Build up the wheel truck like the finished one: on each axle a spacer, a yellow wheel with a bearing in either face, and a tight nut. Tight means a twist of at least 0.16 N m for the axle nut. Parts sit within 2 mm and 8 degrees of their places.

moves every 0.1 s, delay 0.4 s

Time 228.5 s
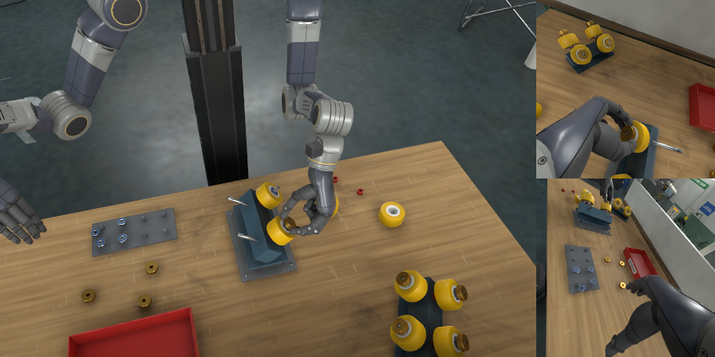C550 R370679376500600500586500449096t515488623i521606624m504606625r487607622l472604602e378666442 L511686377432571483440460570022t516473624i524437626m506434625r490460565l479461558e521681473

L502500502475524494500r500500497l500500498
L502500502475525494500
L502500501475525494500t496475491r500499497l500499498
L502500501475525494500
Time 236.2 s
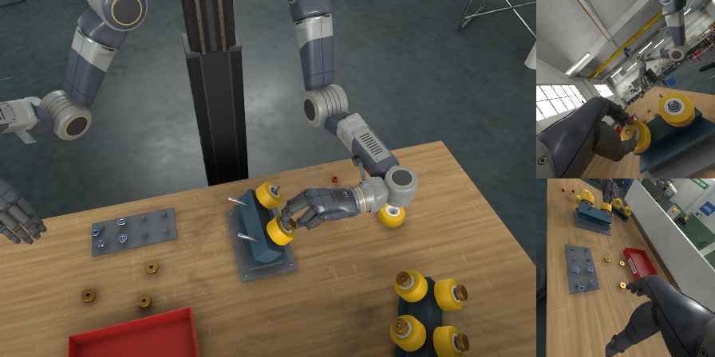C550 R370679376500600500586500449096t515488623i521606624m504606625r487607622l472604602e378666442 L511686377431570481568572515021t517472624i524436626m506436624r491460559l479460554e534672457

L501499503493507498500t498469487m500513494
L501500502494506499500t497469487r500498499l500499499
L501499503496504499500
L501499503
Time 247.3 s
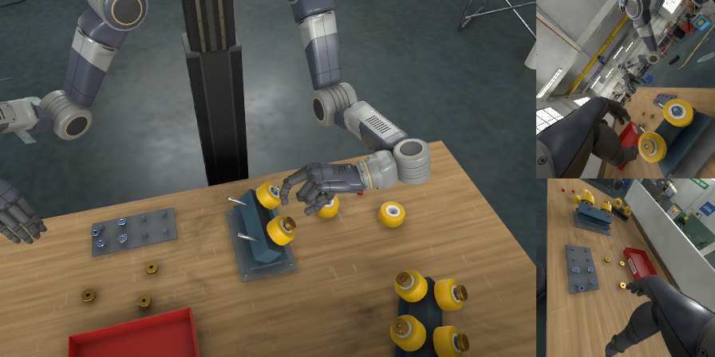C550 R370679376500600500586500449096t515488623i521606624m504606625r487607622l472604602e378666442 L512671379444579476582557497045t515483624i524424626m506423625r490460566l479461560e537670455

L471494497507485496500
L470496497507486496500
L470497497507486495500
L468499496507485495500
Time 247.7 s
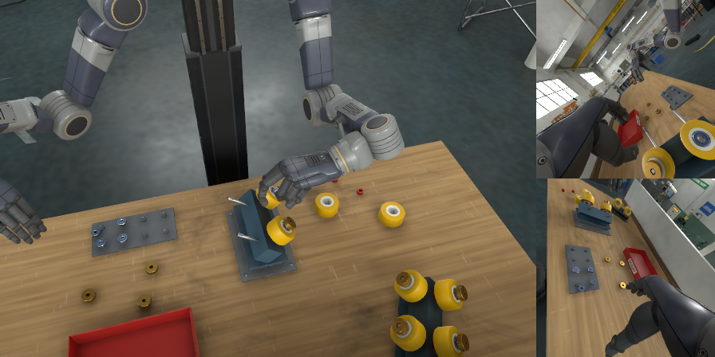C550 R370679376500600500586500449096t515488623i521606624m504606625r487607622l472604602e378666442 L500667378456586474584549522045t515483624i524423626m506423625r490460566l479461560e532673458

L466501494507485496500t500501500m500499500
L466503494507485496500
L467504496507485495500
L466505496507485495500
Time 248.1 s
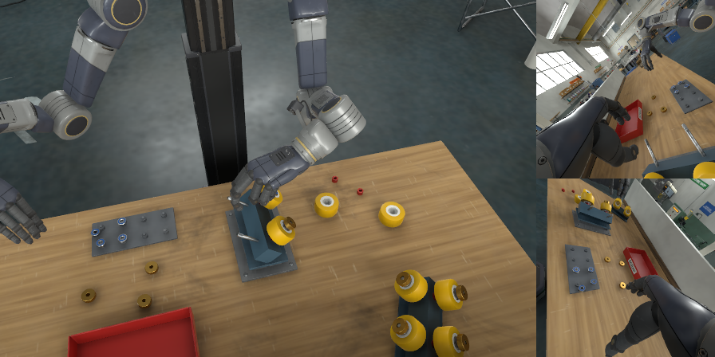C550 R370679376500600500586500449096t515488623i521606624m504606625r487607622l472604602e378666442 L487666376469592476580539546045t515483624i524423626m506423625r490460566l479461560e527674459

L465507496507485495500i500499500
L463508496507485495500
L461511496508485495500
L460516495508485496500
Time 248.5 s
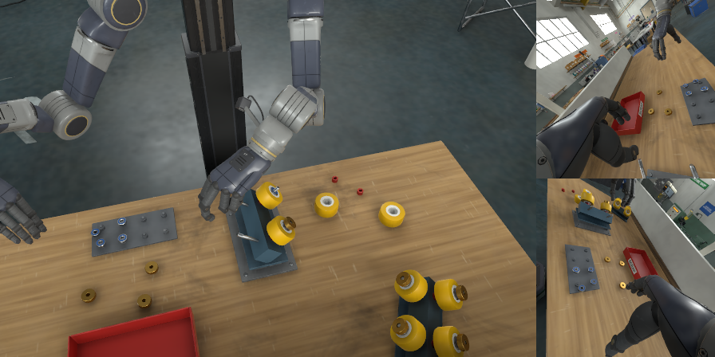C550 R370679376500600500586500449096t515488623i521606624m504606625r487607622l472604602e378666442 L474668373479596480571529565047t515484624i524423626m506422625r490460566l479461560e522673456

L461521495507485496500
L462525494506486495500
L464528493505488496500
L471531495503493498500
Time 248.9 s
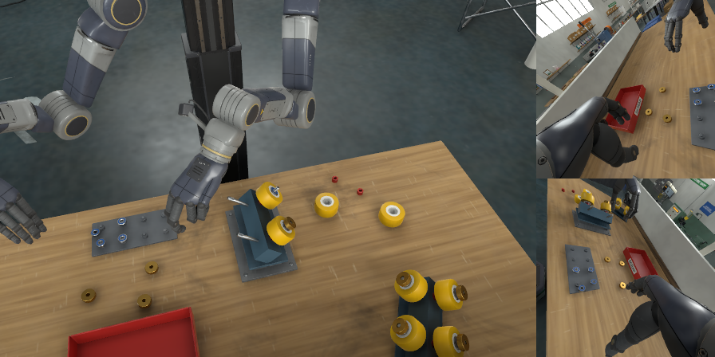C550 R370679376500600500586500449096t515488623i521606624m504606625r487607622l472604602e378666442 L457672371491599489555515582047t515484624i524422626m506422625r490460566l479461560e513669450

L478534498501497500500
L487532499
L493528500
L497524501
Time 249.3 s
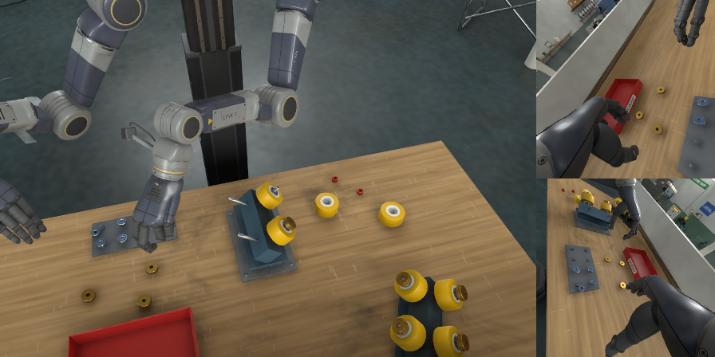C550 R370679376500600500586500449096t515488623i521606624m504606625r487607622l472604602e378666442 L440683368499600498537502593047t515484624i524422626m506422625r490460566l479461560e501662445

L498521501
L500518501
L500516501
L501513500
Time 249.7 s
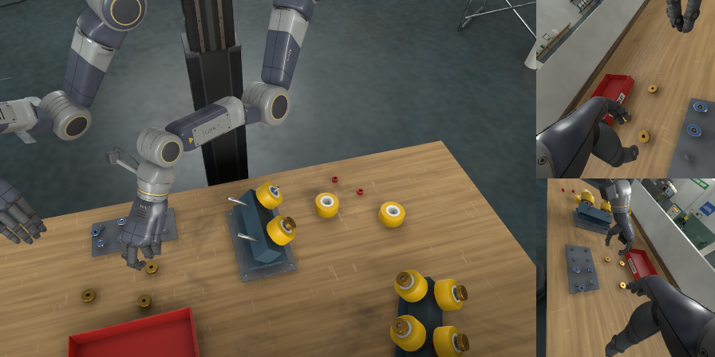C550 R370679376500600500586500449096t515488623i521606624m504606625r487607622l472604602e378666442 L433697367500600499535501594047t515484624i524422626m506422625r490460566l479461560e498661446

L502508501
L502503501
L501500501
hold
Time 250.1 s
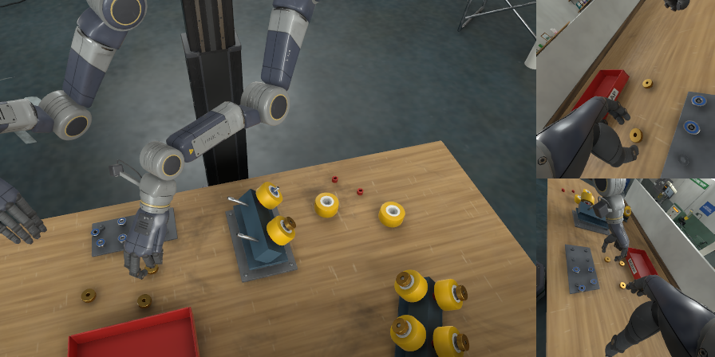C550 R370679376500600500586500449096t515488623i521606624m504606625r487607622l472604602e378666442 L432706367499600499535501594047t515484624i524422626m506422625r490460566l479461560e497662447

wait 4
L500502501t500497500i500502500m500501500
L500506501t501492499i499504499m500504499r500499498l500500498
L500507502t500498500i500502500m500501500r500499500l501500500
L500507502t500493499i500504499m500504499r500500499l500500499
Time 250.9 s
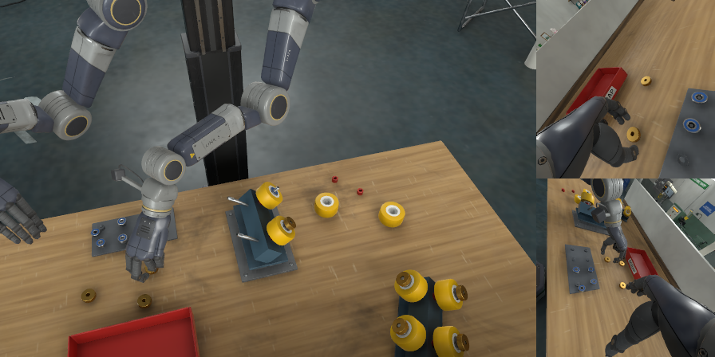C550 R370679376500600500586500449096t515488623i521606624m504606625r487607622l472604602e378666442 L432708366499600499535501594047t515484624i524422626m506422625r490460566l479461560e497662448

L500506502t500501500i500499500m500500501r500500501l500500501
L500505502t500494500i500503500m500503500r501500500l500500499
L500503502t500502501i500501501r500500501l500500501
Lt500496500i500503500l501500500
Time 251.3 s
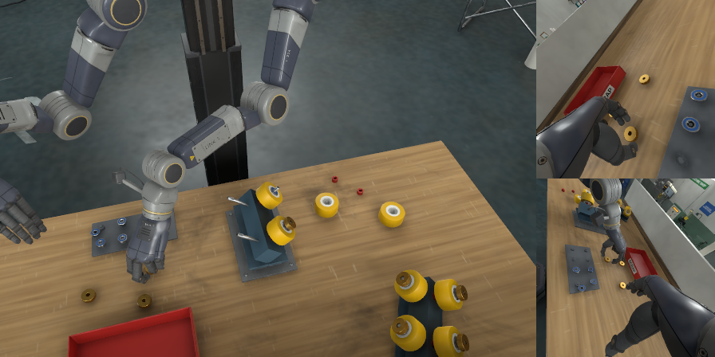C550 R370679376500600500586500449096t515488623i521606624m504606625r487607622l472604602e378666442 L432711366499600499535501594040t515479624i524425625m506424625r490459565l479461559e497663448

L501499501t500503500i500501500l500500501
Lt500497500i500504500m500503500
Lt500497500i500504500m500504500
Li500505500m500504500
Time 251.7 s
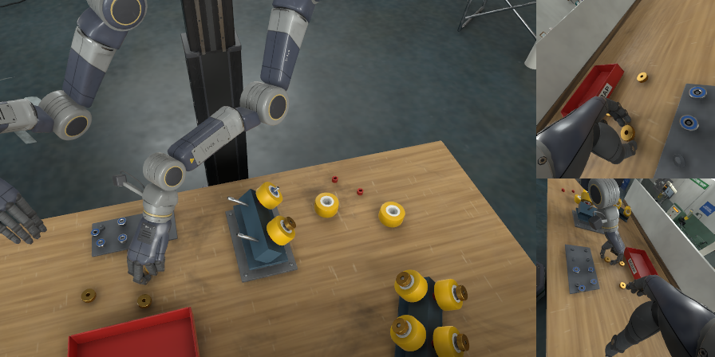C550 R370679376500600500586500449096t515488623i521606624m504606625r487607622l472604602e378666442 L432713367499600499535501594034t515476624i524428625m506427625r490460566l479461559e497663448

Lt500497500i500505500m500504500
Lt500497500i500505500m500504500
Li500505500m500504500
Lt500501500i500505500m500499500
Lt500497499i500502499m500501499
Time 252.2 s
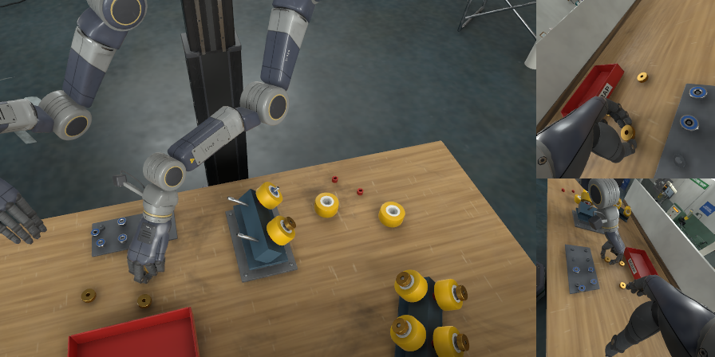C550 R370679376500600500586500449096t515488623i521606624m504606625r487607622l472604602e378666442 L432713366499600499535501594026t515474624i524433625m506432625r490460566l479461560e497663448

Lt501490497i499503498m500504498r500500498l500500498
Lt501484496i499505498m500507498r500500497l501500497
Lt501488498i499504499m500505499
Li499505499r500500497l501499497
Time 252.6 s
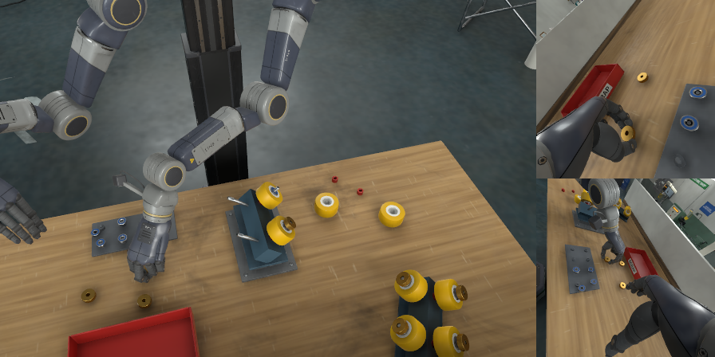C550 R370679376500600500586500449096t515488623i521606624m504606625r487607622l472604602e378666442 L432713366499600499535501594024t515474624i524437626m506433625r490460566l479461560e497663448

Lr500500497
Lt500490497i499506498m499506498l500500498
L501495501t500489497r500500497l500500498
L501490500l500500498
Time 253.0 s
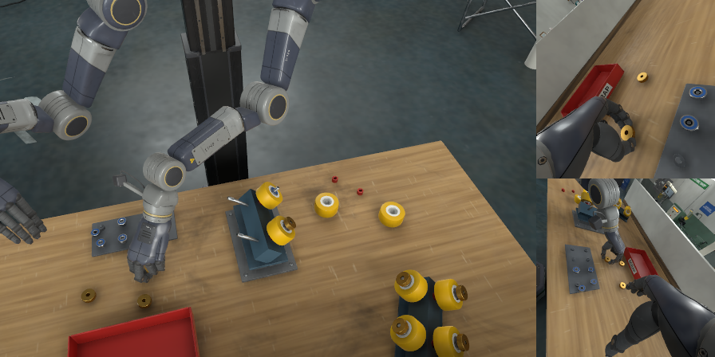C550 R370679376500600500586500449096t515488623i521606624m504606625r487607622l472604602e378666442 L432713367499600499535501594022t516471624i524436625m507433625r490460563l479461557e497663448

L501483500t501488497m500506498r500499497l500499498
L502479501l500499498
L503475503m500507498r500499498
L505472504t501487496r500499498l500499498
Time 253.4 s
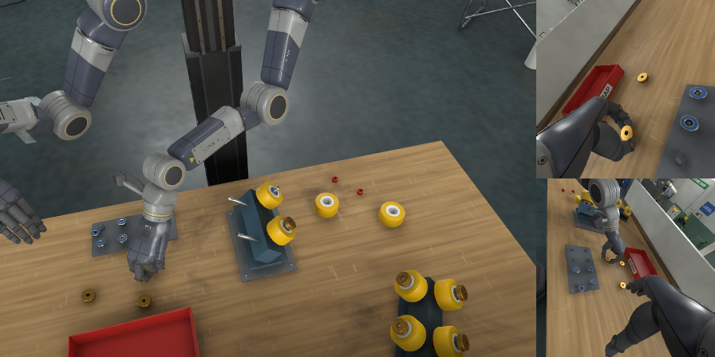C550 R370679376500600500586500449096t515488623i521606624m504606625r487607622l472604602e378666442 L432711366499600499535501594021t515471624i523437625m506433625r490460559l479460554e497662448

L509469504501497501500i499506498
L513466504503492503500t501486496m500507497r500499499
L518466506504489505500t501486496i499507498m500508497r500498499
L523469508504487506500t501485496
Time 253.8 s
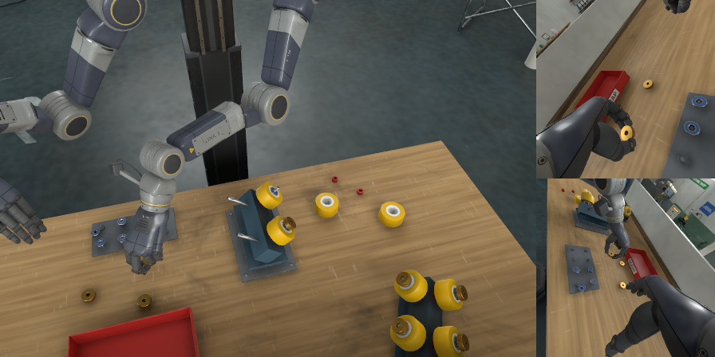C550 R370679376500600500586500449096t515488623i521606624m504606625r487607622l472604602e378666442 L433701367499600499535502594021t515471624i523437625m506434625r490459557l478459552e498662447

L528473511504486506500
L530476513505485507500
L530480514505485507500
L530483514505485507500
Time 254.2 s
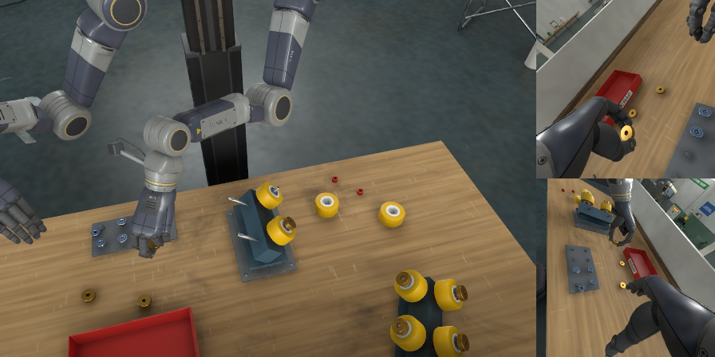C550 R370679376500600500586500449096t515488623i521606624m504606625r487607622l472604602e378666442 L440686369492600503520499598021t515471624i523437625m506434625r490457556l478458551e500663447

L530484514505485507500
L531485514505485506500
L532486514505485506500
L531488514506485507500
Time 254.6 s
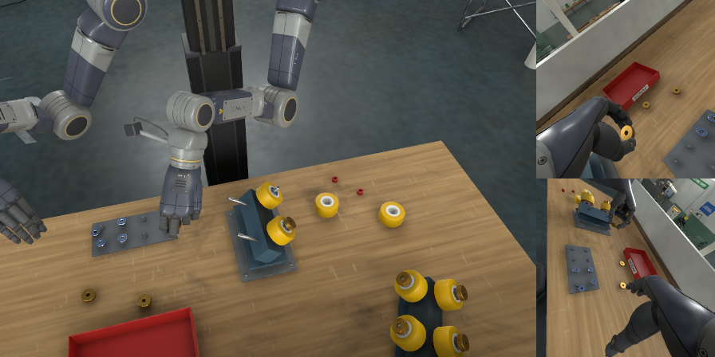C550 R370679376500600500586500449096t515488623i521606624m504606625r487607622l472604602e378666442 L453677375480598506498493600021t515471624i523437625m506434625r490457555l478458551e504667451

L531490514506485507500
L531492515505485507500
L533494515505484507500
L534496515505485506500
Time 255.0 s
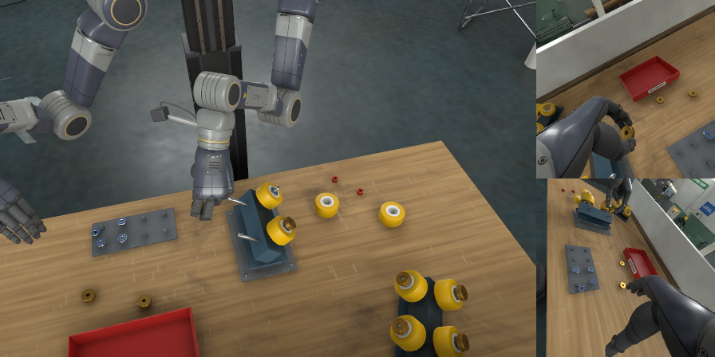C550 R370679376500600500586500449096t515488623i521606624m504606625r487607622l472604602e378666442 L466671381468594507476485596021t515471624i523437625m506434625r490457555l478458551e507670453

L533496515505485506500
L531497515505485507500
L530499515505485507500
L528501514505486506500
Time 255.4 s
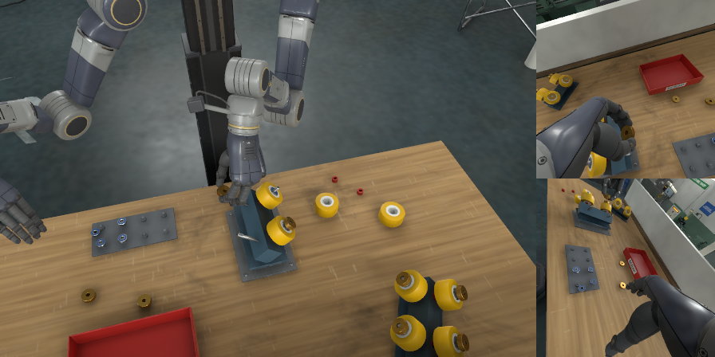C550 R370679376500600500586500449096t515488623i521606624m504606625r487607622l472604602e378666442 L480668387457590505457474586021t515471624i523437625m506434625r490457555l478458551e509673457

L522502512504489505500
L517501508502491504500e492502506
L515500506502492503500e472499506
L514502508502493503500e461495506
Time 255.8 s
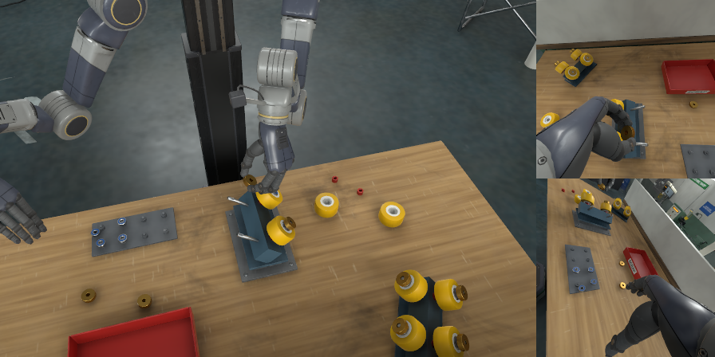C550 R370679376500600500586500449096t515488623i521606624m504606625r487607622l472604602e378666442 L492667393447585500441463572021t515471624i523437625m506434625r490457555l478458551e512675461

L517502510503491504500e458490506
L521502511504488505500e459486502
L522505513504487506500e468487500
L521507514504487506500e479491500
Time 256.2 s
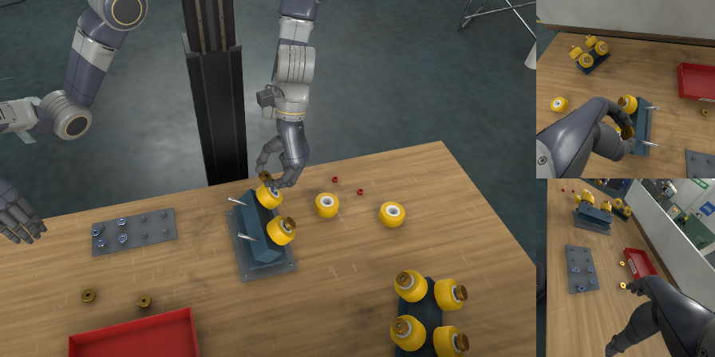C550 R370679376500600500586500449096t515488623i521606624m504606625r487607622l472604602e378666442 L499668396442581496435457563021t515471624i523437625m506434625r490457555l478458551e502675464

L518508512504488505500e489494501
L515511509504489504500
L510513506503491503500
L506514505502493503500
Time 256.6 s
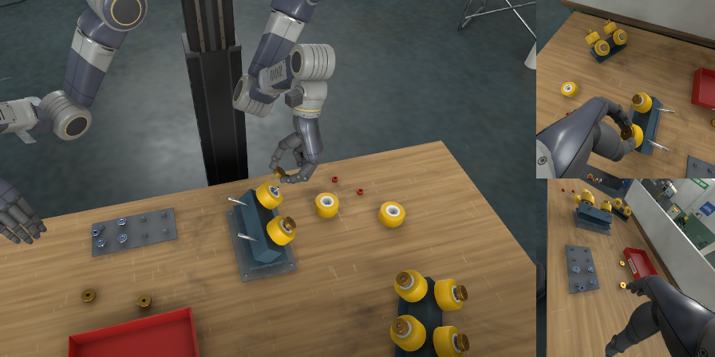C550 R370679376500600500586500449096t515488623i521606624m504606625r487607622l472604602e378666442 L508670400436576488429447547021t515471624i523437625m506434625r490457555l478458551e488670465

L501515503501496502500
L496515501t500485496i499506499m500509497
L494513501
L494509501
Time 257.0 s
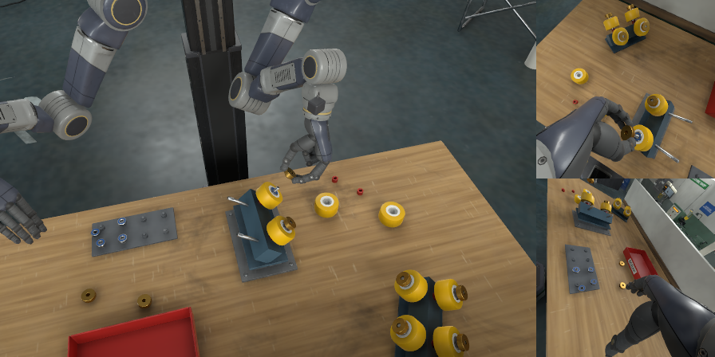C550 R370679376500600500586500449096t515488623i521606624m504606625r487607622l472604602e378666442 L512676403434573483427441534021t515471624i523437625m506434625r490457555l478458551e488671468

L495506500
L496505500
L497503500
hold
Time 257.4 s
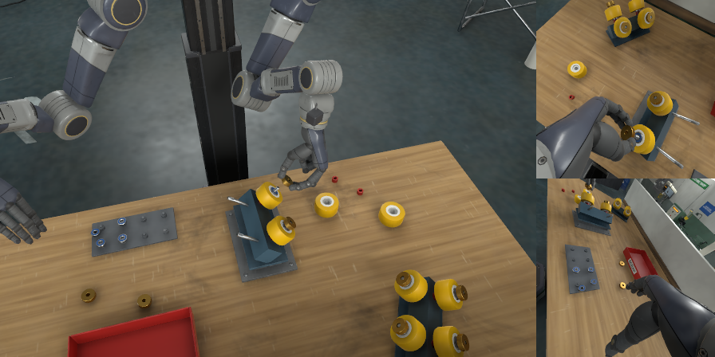C550 R370679376500600500586500449096t515488623i521606624m504606625r487607622l472604602e378666442 L510682403433573482427441533021t515471624i523437625m506434625r490457555l478458551e489674474

hold
hold
hold
hold
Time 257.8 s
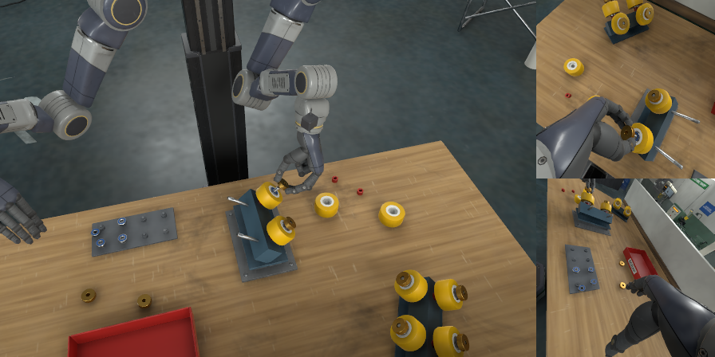C550 R370679376500600500586500449096t515488623i521606624m504606625r487607622l472604602e378666442 L508683402433573482427441533021t515471624i523437625m506434625r490457555l478458551e489674475

hold
L500499501
L499499501501500500500
L499499501
L499499501
hold
L500500501
L500500501
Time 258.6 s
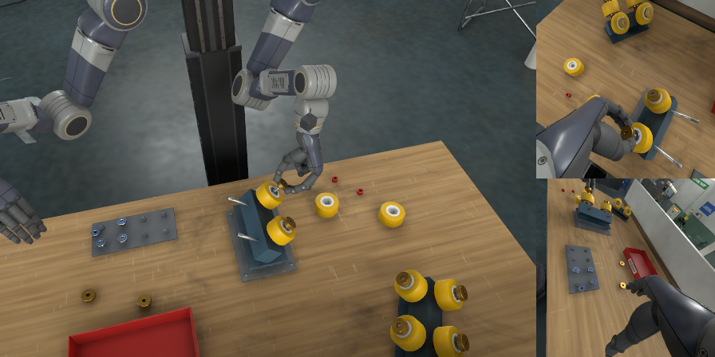C550 R370679376500600500586500449096t515488623i521606624m504606625r487607622l472604602e378666442 L508683402434573483427441533021t515471624i523437625m506434625r490457555l478458551e489674475

L499500501
L499501500
L499501500
L499501501
L499501501
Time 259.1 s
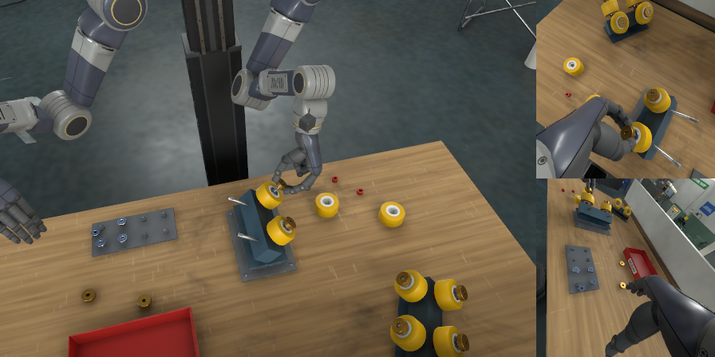C550 R370679376500600500586500449096t515488623i521606624m504606625r487607622l472604602e378666442 L507683402434573483427441533021t515471624i523437625m506434625r490457555l478458551e488674475

L498501501
L498501501
L498501501
L498501501t501486496m500510496
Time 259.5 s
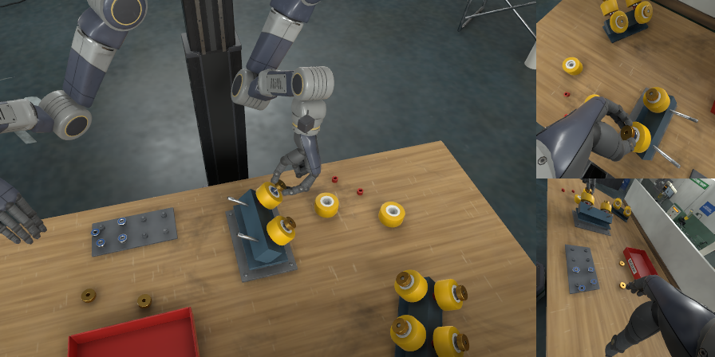C550 R370679376500600500586500449096t515488623i521606624m504606625r487607622l472604602e378666442 L507684402434573483426441533021t515471624i523437625m506433625r490457555l478458551e488674476

hold
hold
hold
hold
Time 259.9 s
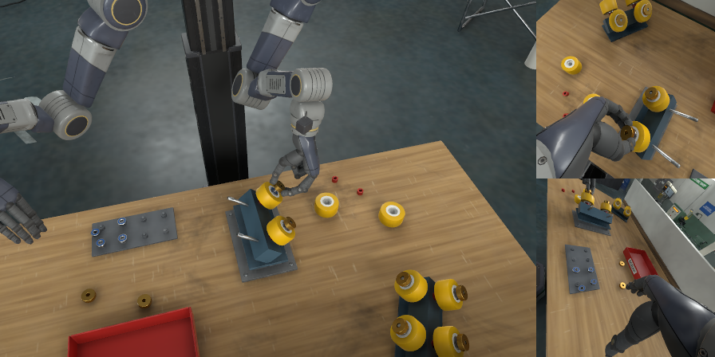C550 R370679376500600500586500449096t515488623i521606624m504606625r487607622l472604602e378666442 L506684402434573483426441533021t514470624i523436626m506433625r490457555l478458551e488674476

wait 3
Le505502500
Le516507502
L500499501500501500500t502487496m500511495e524510502
Le526510502
Le524509502
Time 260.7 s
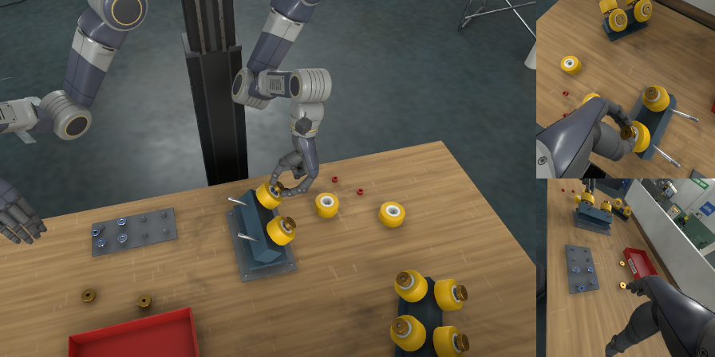C550 R370679376500600500586500449096t515488623i521606624m504606625r487607622l472604602e378666442 L506685402434573483426441532021t514470624i523437626m506433625r490457555l478458551e489675477

Le522507501
Le521506501
Le519504501
L500499501e517503501
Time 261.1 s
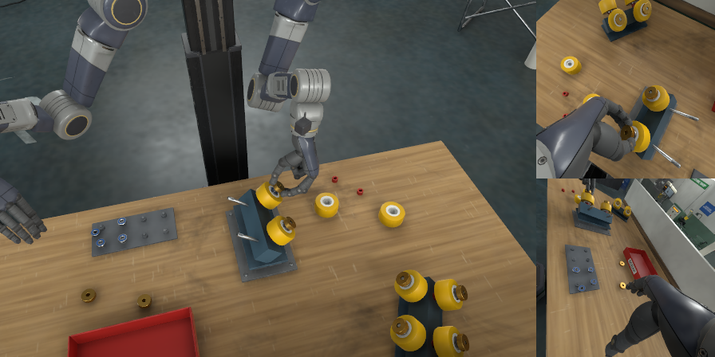C550 R370679376500600500586500449096t515488623i521606624m504606625r487607622l472604602e378666442 L506685402434573484426441533021t515471624i523437625m507433625r490457555l478458551e498678478

Le516503500
Le516503500
Le515502500
Le514501500
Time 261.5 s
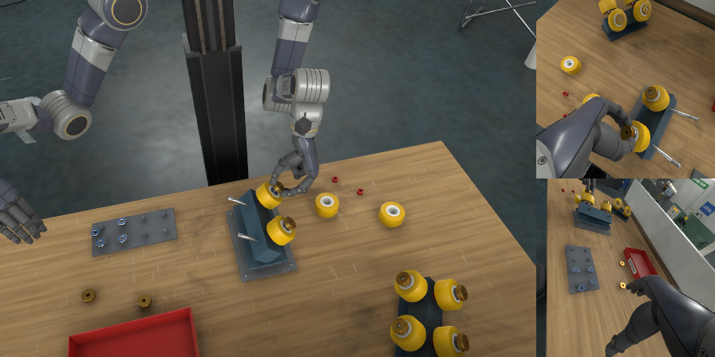C550 R370679376500600500586500449096t515488623i521606624m504606625r487607622l472604602e378666442 L506685402434573484426441533021t515470624i523437626m507433625r490457555l478458551e509681479

Le514501500
Le514501499
Le514500499
Le514500499
